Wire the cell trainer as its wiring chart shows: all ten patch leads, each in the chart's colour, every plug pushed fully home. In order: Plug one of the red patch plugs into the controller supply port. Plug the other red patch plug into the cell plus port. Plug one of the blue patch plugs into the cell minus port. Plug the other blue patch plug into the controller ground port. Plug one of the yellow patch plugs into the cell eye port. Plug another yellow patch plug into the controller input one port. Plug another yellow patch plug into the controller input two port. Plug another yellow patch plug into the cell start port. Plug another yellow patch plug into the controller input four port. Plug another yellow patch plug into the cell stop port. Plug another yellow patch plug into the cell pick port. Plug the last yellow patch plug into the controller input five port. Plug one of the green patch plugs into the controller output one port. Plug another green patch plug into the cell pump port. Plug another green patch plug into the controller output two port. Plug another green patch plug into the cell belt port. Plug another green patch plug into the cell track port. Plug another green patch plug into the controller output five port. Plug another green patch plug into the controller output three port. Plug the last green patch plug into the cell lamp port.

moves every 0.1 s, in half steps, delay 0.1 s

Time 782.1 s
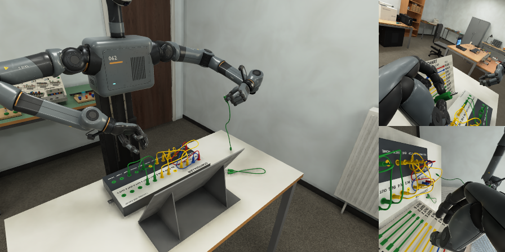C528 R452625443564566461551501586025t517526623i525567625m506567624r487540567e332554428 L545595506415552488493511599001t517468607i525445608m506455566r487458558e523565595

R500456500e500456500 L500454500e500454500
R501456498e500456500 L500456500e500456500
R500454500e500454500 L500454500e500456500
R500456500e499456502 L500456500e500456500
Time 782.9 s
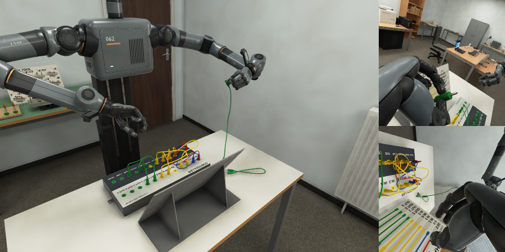C528 R451606443564566461551501586025t517526623i525567625m506567624r487540567e332535428 L544577506416552488493511599001t517468607i525445608m506455566r487458558e523546595

hold
hold
hold
hold
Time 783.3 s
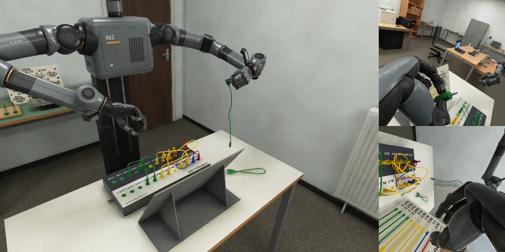C528 R452606443564566461551501586025t517526623i525567625m506567624r487540567e332535428 L545576506415552488493511599001t517468607i525445608m506455566r487458558e523545595

hold
hold
hold
hold
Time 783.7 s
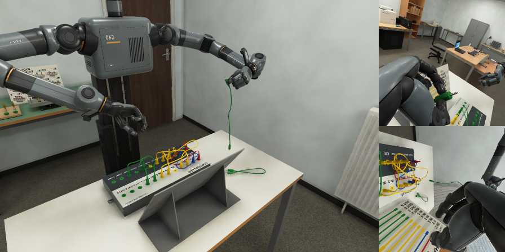C528 R452606443564566461551501586025t517526623i525567625m506567624r487540567e332535428 L544576506415552488493511599001t517468607i525445608m506455566r487458558e523545595

hold
hold
hold
hold
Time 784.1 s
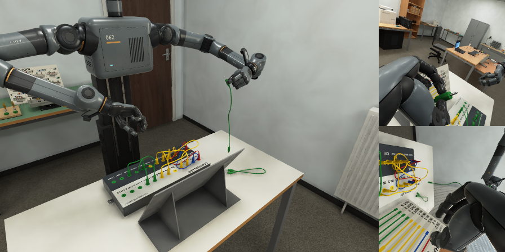C528 R452606443564566461551501586025t517526623i525567625m506567624r487540567e332535428 L544576506415552488493511599001t517468607i525445608m506455566r487458558e523545595

hold
hold
hold
Lt502496499i500503499
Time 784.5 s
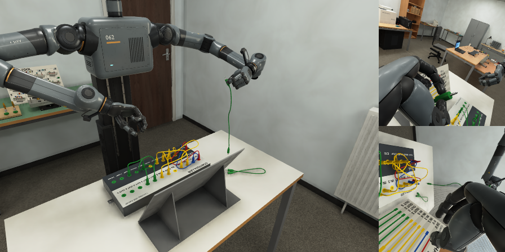C528 R452606443564566461551501586025t517526623i525567625m506567624r487540567e332535428 L544576506415552488493511599001t517468607i525445608m506455566r487458558e523545595

hold
hold
hold
hold
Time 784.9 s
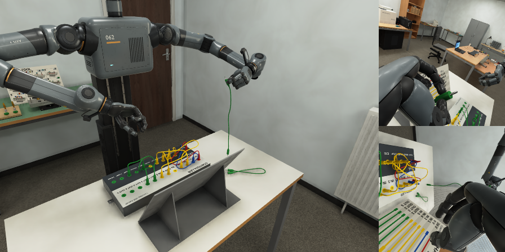C528 R452606443564566461551501586025t517526623i525567625m506567624r487540567e332535428 L544576506415552488493511599001t517467608i525445609m506455566r487458558e523545595

hold
hold
hold
hold
